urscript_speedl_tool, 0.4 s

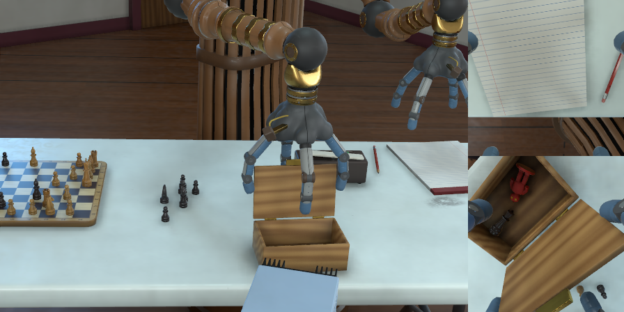R 151 681 1422, 0 100 0, -15 0 99, 153, tips 0 -92 179, 91 1 179, 0 81 179, -94 1 179. L 542 683 1883, 0 100 0, -65 0 -76, 195, tips 0 110 179, 110 0 179, 0 -110 179, -110 0 179. Camera 811, 2 40 92, 100 -4 0

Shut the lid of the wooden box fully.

speedl(in_tool([0.000, -0.088, 0.010, 0.00, 0.00, 0.00]), a=5) # right
rq_move(55) # right
set_thumb([0.000, 0.000, 0.000]) # right
set_index([0.000, 0.000, 0.000]) # right
set_middle([0.000, 0.000, 0.000]) # right
set_ring([0.000, 0.000, 0.000]) # right
speedl(in_tool([0.000, 0.000, 0.000, 0.00, 0.00, 0.00]), a=5) # left
rq_move(0) # left
set_thumb([0.000, 0.000, 0.000]) # left
set_index([0.000, 0.000, 0.000]) # left
set_middle([0.000, 0.000, 0.000]) # left
set_ring([0.000, 0.000, 0.000]) # left
